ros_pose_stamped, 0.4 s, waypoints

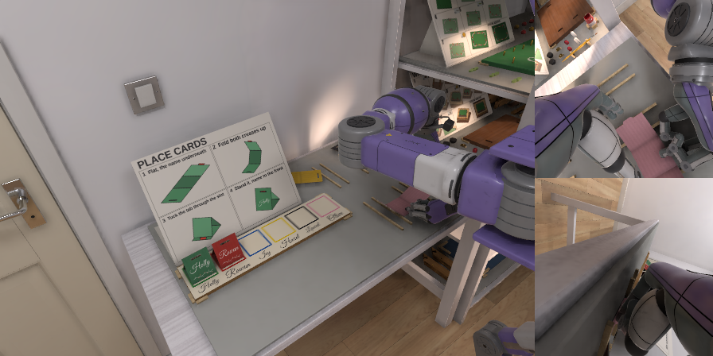R 393 -19 820, 92 15 -36, -19 98 -7, 0, tips 22 44 81, 17 48 125, 6 44 74, -10 40 66. L 419 -70 908, 0 47 -89, 0 89 47, 96, tips 15 10 124, 21 -104 125, 4 -105 125, -13 -105 122. Base. Camera -77 703 1531, 71 -40 -58, -54 -84 -9
right_pose: {position: {x: 0.3931, y: -0.0194, z: 0.8202}, orientation: {x: -0.099, y: 0.819, z: 0.023, w: 0.564}}
right_gripper: {position: 0.0000}
right_thumb: {thumb_x: 0.0215, thumb_y: 0.0440, thumb_z: 0.0805}
right_index: {index_x: 0.0172, index_y: 0.0478, index_z: 0.1245}
right_middle: {middle_x: 0.0059, middle_y: 0.0438, middle_z: 0.0744}
right_ring: {ring_x: -0.0097, ring_y: 0.0398, ring_z: 0.0664}
left_pose: {position: {x: 0.4194, y: -0.0700, z: 0.9077}, orientation: {x: 0.001, y: 0.971, z: 0.240, w: 0.002}}
left_gripper: {position: 0.0960}
left_thumb: {thumb_x: 0.0148, thumb_y: 0.0103, thumb_z: 0.1236}
left_index: {index_x: 0.0207, index_y: -0.1037, index_z: 0.1248}
left_middle: {middle_x: 0.0037, middle_y: -0.1046, middle_z: 0.1254}
left_ring: {ring_x: -0.0129, ring_y: -0.1051, ring_z: 0.1217}
base: {forward: 0.0000, left: 0.0000, turn_left: 0.000}

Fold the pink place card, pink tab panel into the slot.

right_pose: {position: {x: 0.3927, y: -0.0201, z: 0.8174}, orientation: {x: -0.100, y: 0.822, z: 0.023, w: 0.561}}
right_thumb: {thumb_x: 0.0215, thumb_y: 0.0441, thumb_z: 0.0806}
right_index: {index_x: 0.0170, index_y: 0.0474, index_z: 0.1240}
right_middle: {middle_x: 0.0059, middle_y: 0.0437, middle_z: 0.0750}
left_pose: {position: {x: 0.4188, y: -0.0722, z: 0.8709}, orientation: {x: 0.001, y: 0.967, z: 0.254, w: 0.004}}
left_thumb: {thumb_x: 0.0148, thumb_y: 0.0097, thumb_z: 0.1238}
left_index: {index_x: 0.0208, index_y: -0.1032, index_z: 0.1250}
left_middle: {middle_x: 0.0037, middle_y: -0.1026, middle_z: 0.1254}
left_ring: {ring_x: -0.0129, ring_y: -0.1031, ring_z: 0.1217}
base: {forward: -0.0002, left: -0.0001, turn_left: 0.000}
